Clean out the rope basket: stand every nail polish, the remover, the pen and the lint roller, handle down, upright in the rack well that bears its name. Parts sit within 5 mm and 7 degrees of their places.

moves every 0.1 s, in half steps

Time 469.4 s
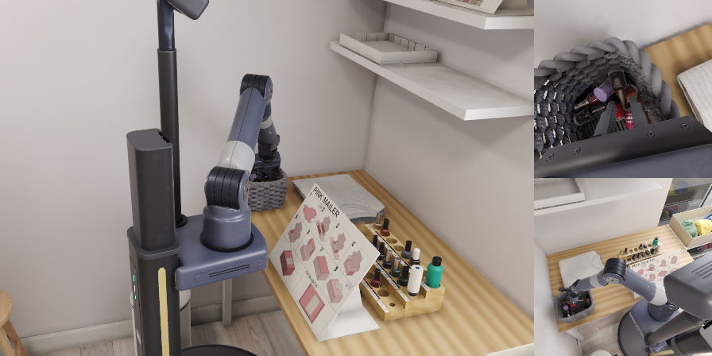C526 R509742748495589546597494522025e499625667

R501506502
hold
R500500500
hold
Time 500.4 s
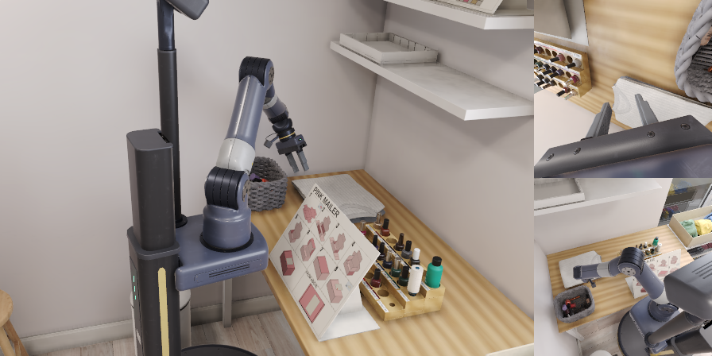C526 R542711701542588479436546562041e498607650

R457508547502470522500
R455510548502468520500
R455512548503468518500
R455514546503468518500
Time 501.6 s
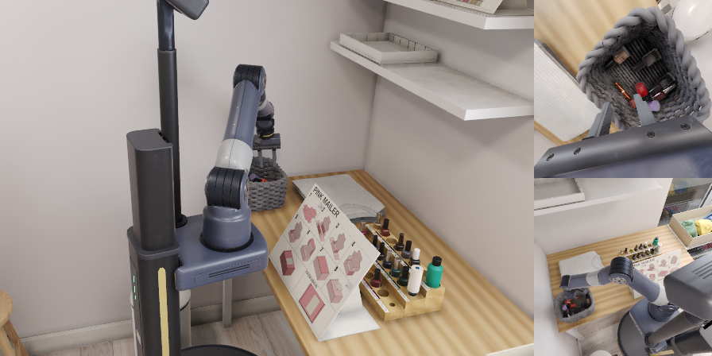C526 R511723734510599507401510499041e493616660

R460524536509476510500
R468530526506480507500
R478536517505486505500
R486544510503492503500
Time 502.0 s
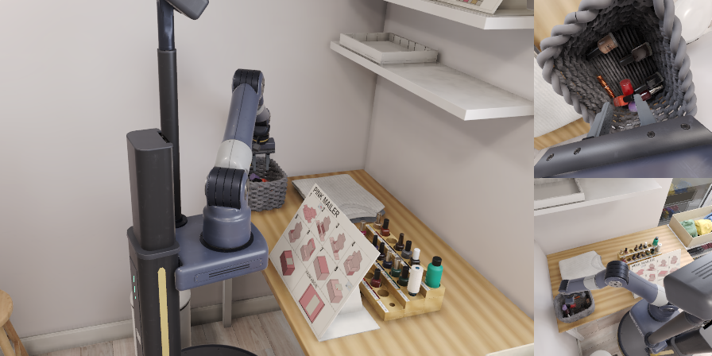C526 R505731739505599512401506486041e492621665

R495548504502496501500
R498552501
R499546498
R501538498
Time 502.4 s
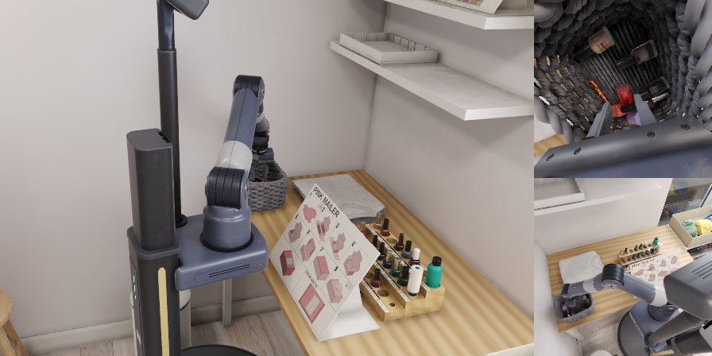C526 R505742740504599513401506485041e493627669

R501526498
R499516498
R499508498
hold
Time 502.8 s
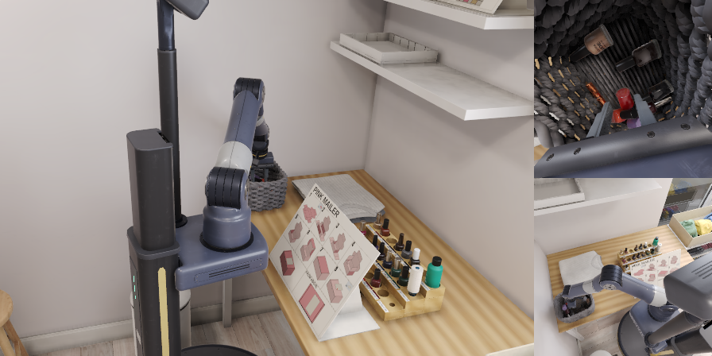C526 R505745740504599513401506485041e493629671

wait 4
R501496498
hold
hold
hold
R499500498
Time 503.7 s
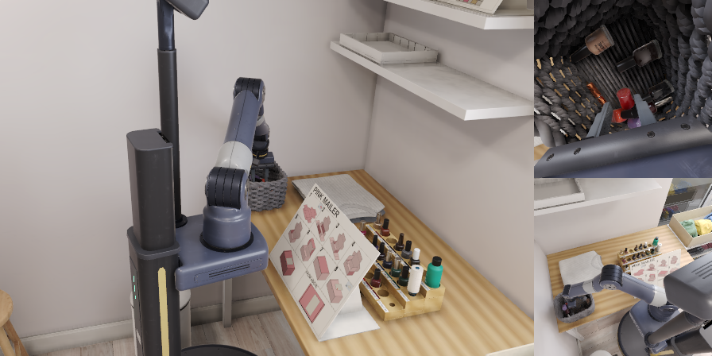C526 R505745740504599513401506485041e493629670

R500502500498500501500
R500506500496502501500
R498508501496502499500
R498510499494502500500
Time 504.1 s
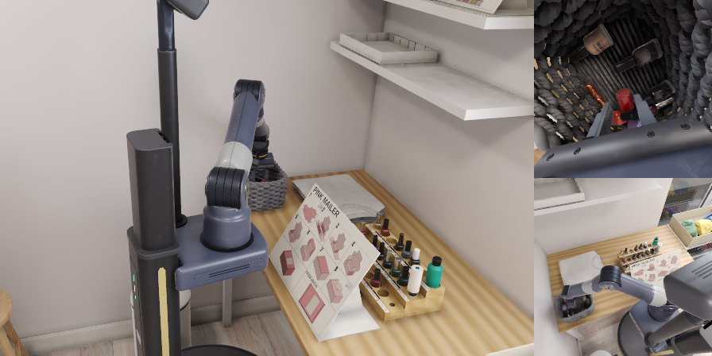C526 R505747740504599509401505486041e493631672

R499510498494502500500
R500508500496502499500
R498510501496502499500
R500510500
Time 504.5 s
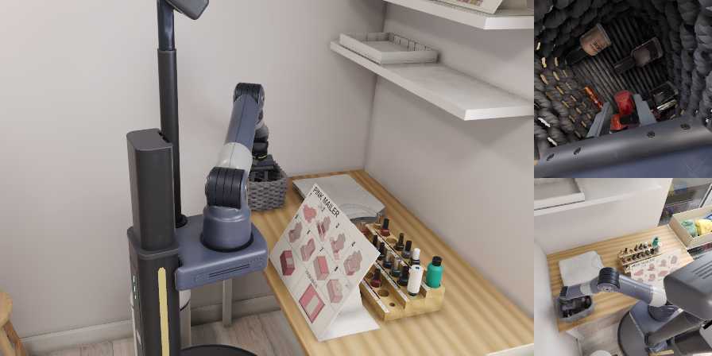C526 R505749740505600505401505487041e493634674

R499510498
R501508498500500500500
R499508498
R500508500
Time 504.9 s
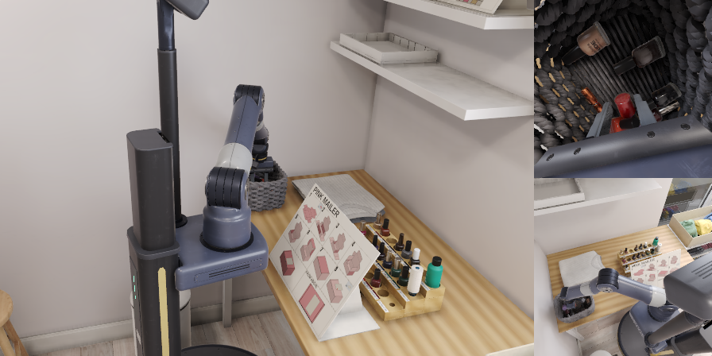C526 R505751741504600505401505487041e493636675

R500510500
R501510498
R501508498
R501506498
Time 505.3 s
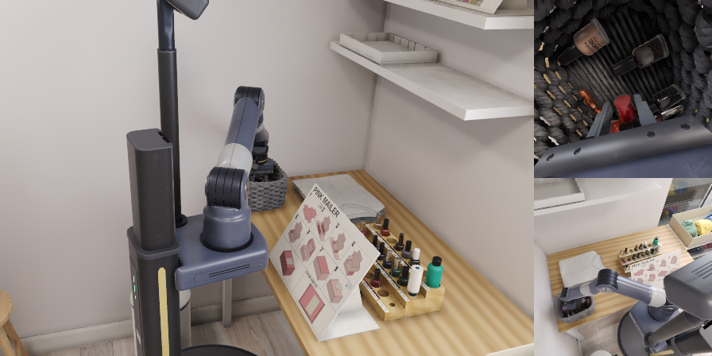C526 R505753741504600505401505487041e493638675

hold
R499500498
R499500498
hold
hold
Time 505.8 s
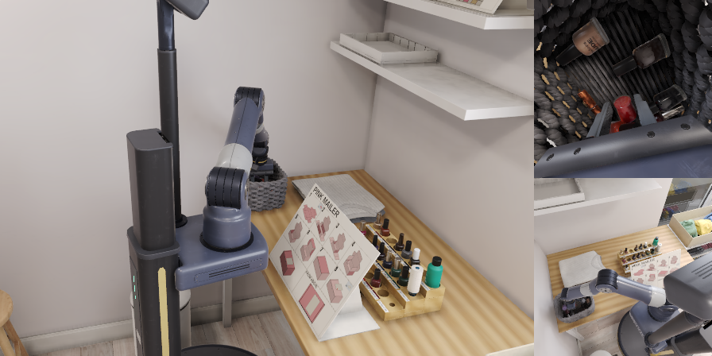C526 R505754741505600505401505487041e493638676

R499498498500500500494
hold
R499498498500500500494
hold
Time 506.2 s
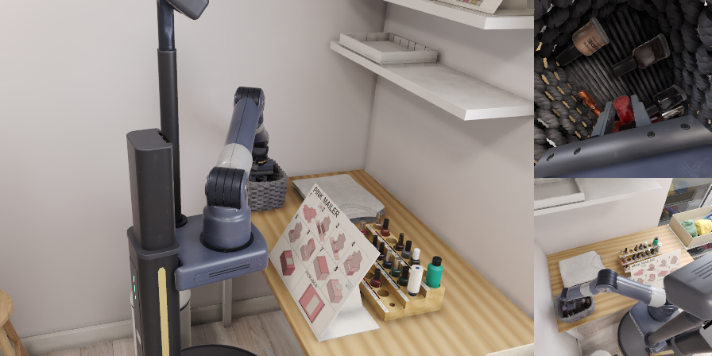C526 R505754741504600505401505487031e493638676

R499498498500500500494
hold
hold
hold
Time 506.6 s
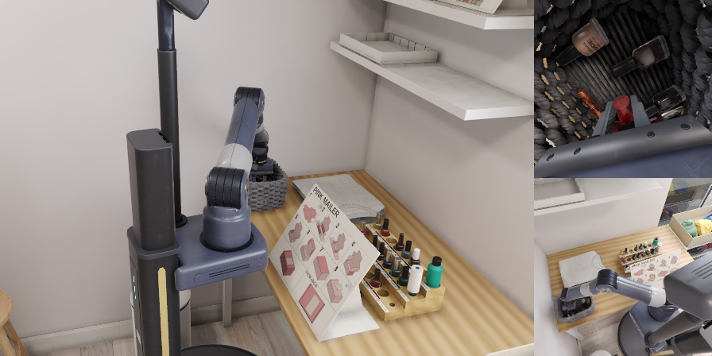C526 R505754741504600505401505487029e493638676

R501498498502500499494
R500498494
R501496489
R502494487
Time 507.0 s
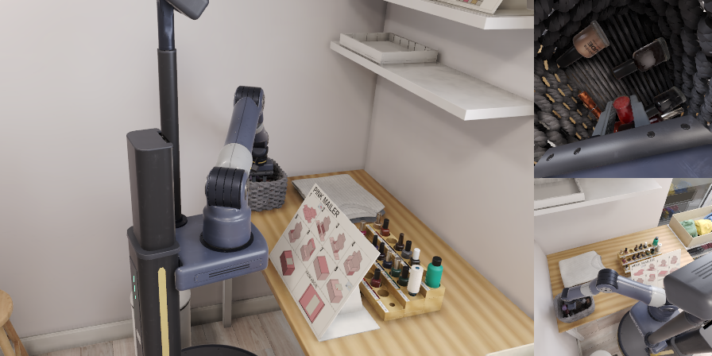C526 R505754740505600505401505487029e493637675

R504492484
R503492480
R503490480
R502490479
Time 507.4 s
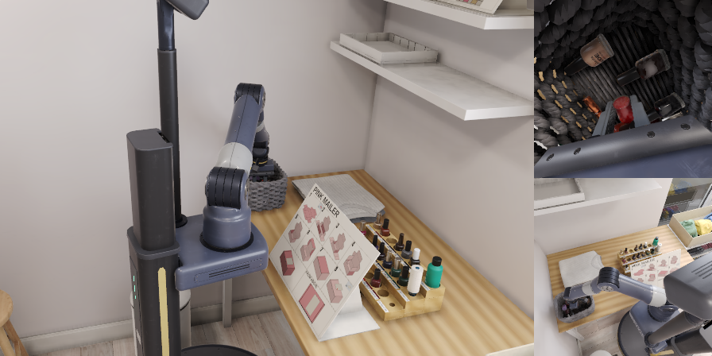C526 R506753736505600506401505487029e494634673

R502486479
R502482479
R503474480
R501464483
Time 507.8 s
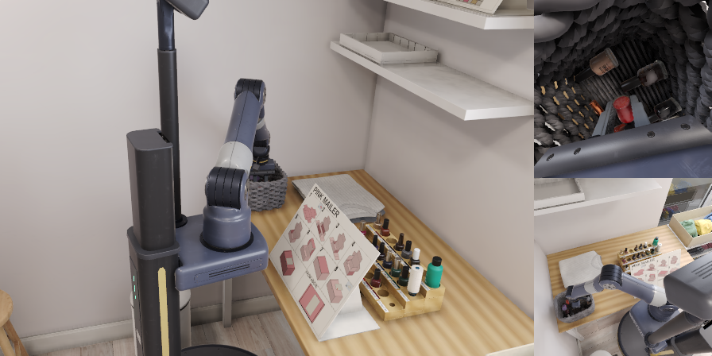C526 R506749732505600506401505487029e494629670

R500452485
R499440488
R500428494
R501424496
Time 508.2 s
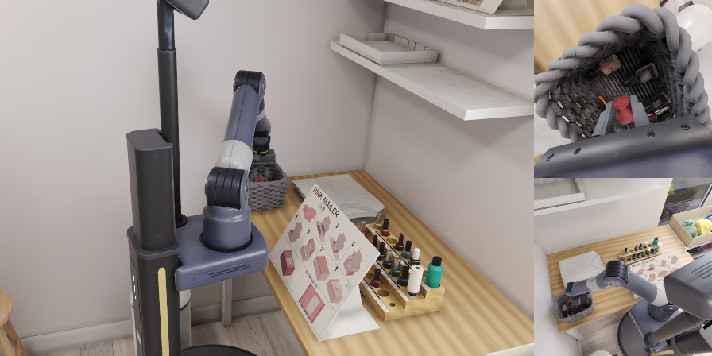C526 R506737730505600506401505487029e493621665

R503426495498502501500
R502430493498506501500
R502442487499512498500
R503458482501520496500
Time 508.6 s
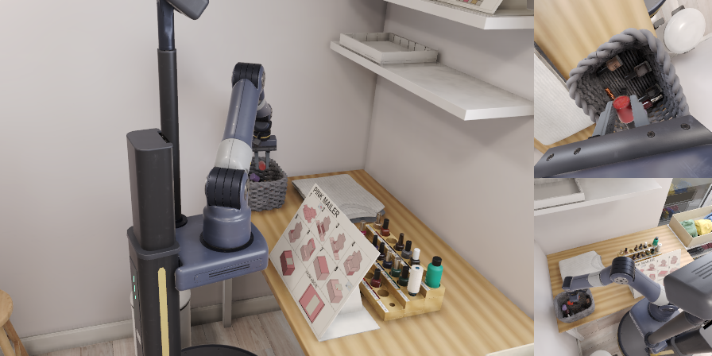C526 R507722729505600505400506492029e492613658

R506472476501526496500
R506482471503530495500
R507488467502534493500
R507492467502536493500
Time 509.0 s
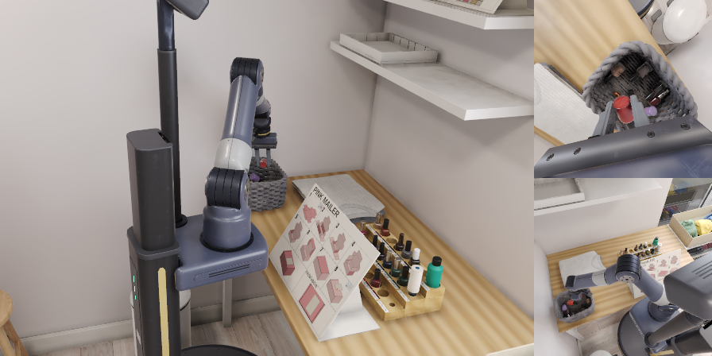C526 R508718723510599504402510515029e491609653

R507492467504536493500
R507492465507536494500
R507492465507536494500
R507492467507536494500
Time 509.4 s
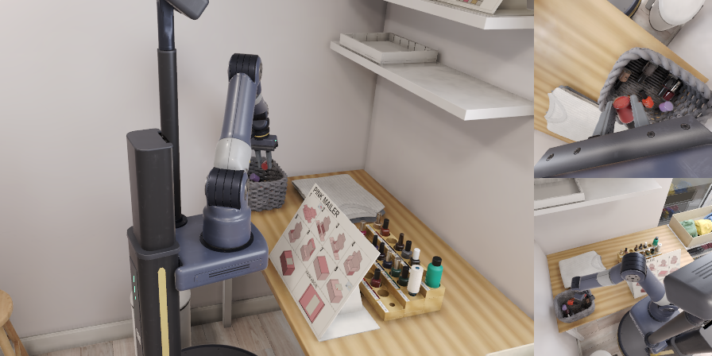C526 R510716716517598505410513542029e490604648

R505492465507536494500
R504492463507536494500
R506492463507534494500
R507492465509534493500
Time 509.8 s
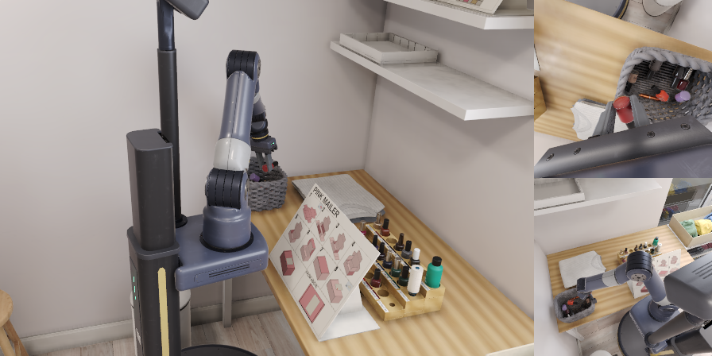C526 R511715708522597504425514565029e488601643

R505494465509536495500
R502498464509534495500
R502506464509532495500
R503512466510532497500
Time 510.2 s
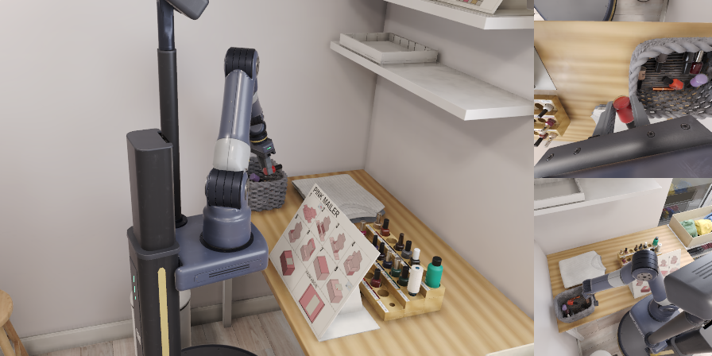C526 R512715701527596505445511583029e487598639

R501520468508532498500
R500526471508532498500
R499534469508532498500
R499540467508530498500
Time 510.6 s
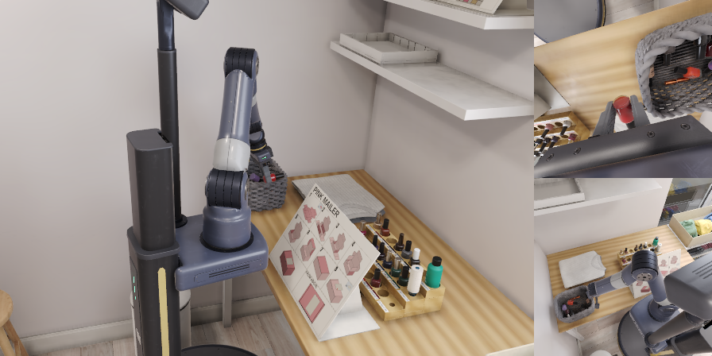C526 R512721694530595504467507594029e487599640

R495548468506530500500
R493552469505528503500
R491556467505528503500
R490558465504528501500
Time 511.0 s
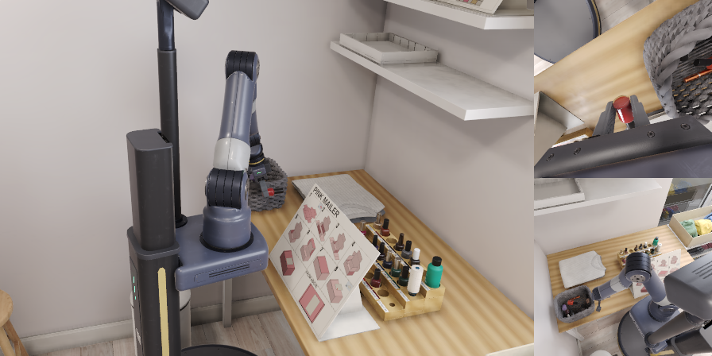C526 R511731688530595501486503599029e488603646

R490556463502528501500
R490554463503526503500
R489550470503520503500
R491548477502514501500
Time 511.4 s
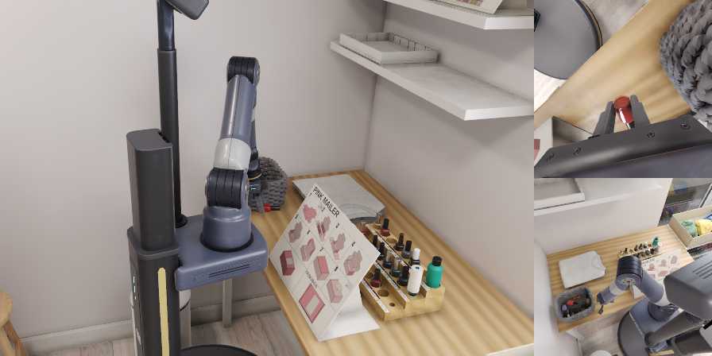C526 R508745680528596497508500600029e488609654

R497540488501508502500
R498532494
R499522498
R500512500502500499500
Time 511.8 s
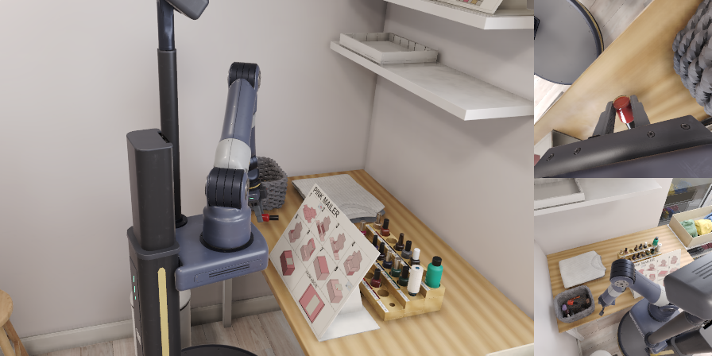C526 R508753679527596497511500599029e489614660

R499504498
hold
hold
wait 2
R500500500
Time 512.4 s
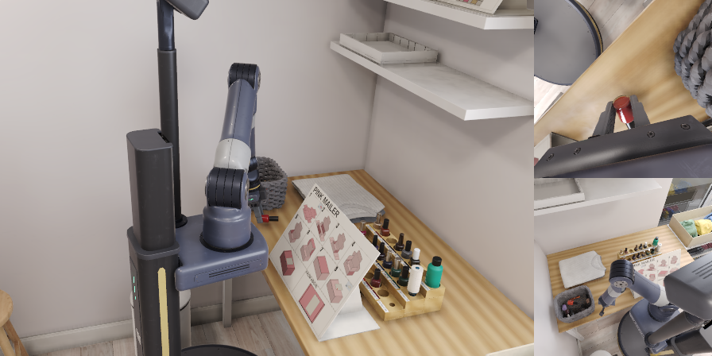C526 R507753679527596497511500599029e489615660

R500502500
R499506498
R499508498
R499508498
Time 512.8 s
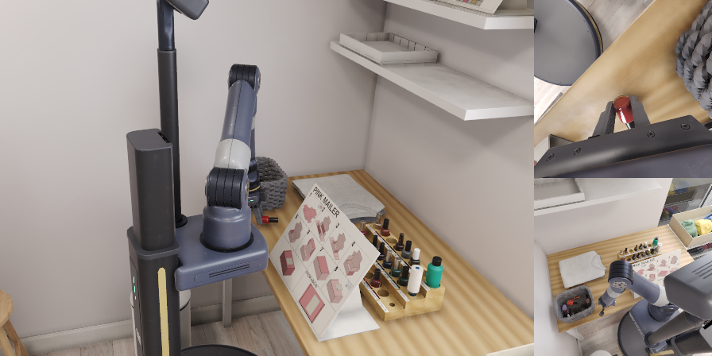C526 R507755679527596497512500599029e489616661

R499508498
R499508498
R499510498
R499510498
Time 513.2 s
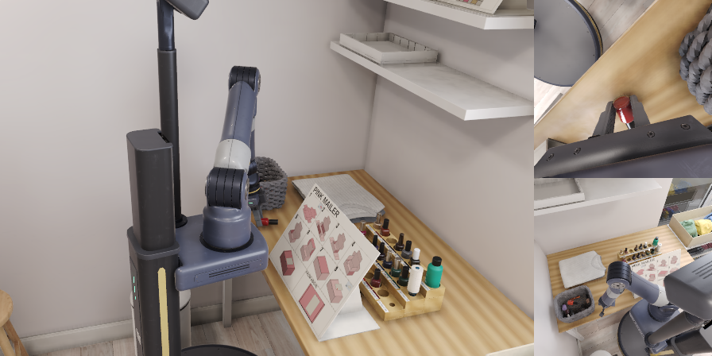C526 R507757679527596497512500599029e489618663

R501508498
R501506498
R499498498
hold
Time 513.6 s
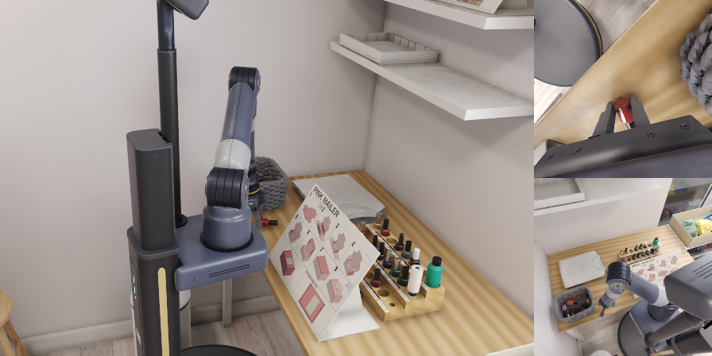C526 R507758679527596497511500599029e489618663

hold
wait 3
R502498499500500500515
R502498499500500500511
hold
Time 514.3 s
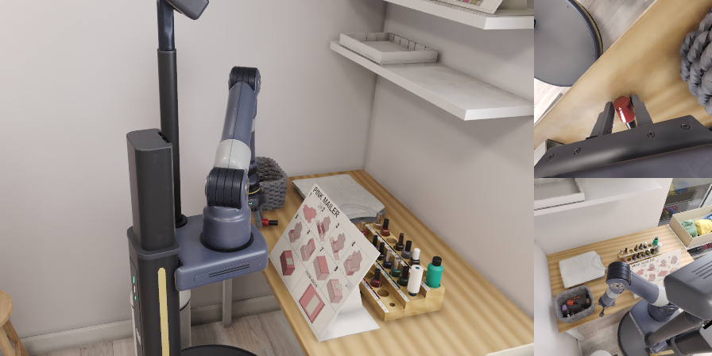C526 R507758679527596497512500599038e489618663

R499500498
R499498498
R499492498
R499484498
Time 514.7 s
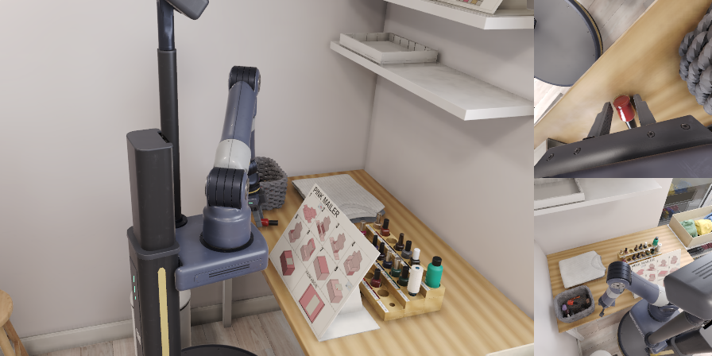C526 R507757679527596497511500599040e489618663

R499476498
R499470498
R499466498501500502500
R499468498499500504500
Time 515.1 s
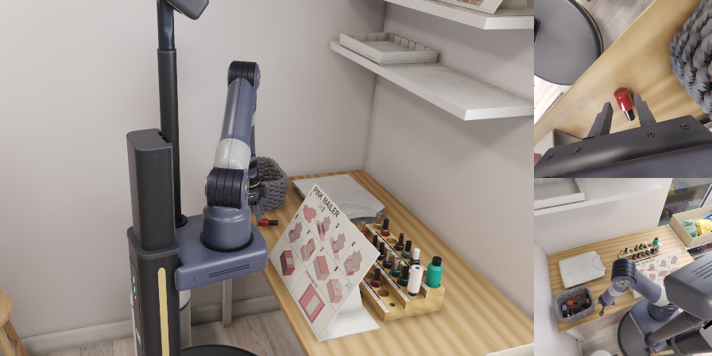C526 R507750679526596497511500599040e489613658

R501476498500500508500
R504486499501500512500
R506494498502500514500
R506498498502500514500
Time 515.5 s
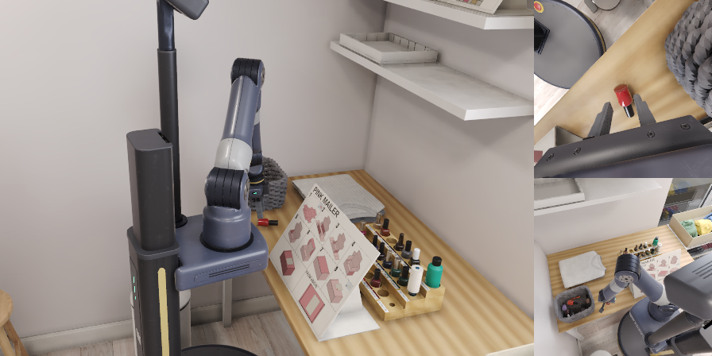C526 R508748679517598498511500599040e492610654

R506498498502500514500
R506498498502500514503
R506498498502500514500
R506498498502500514496
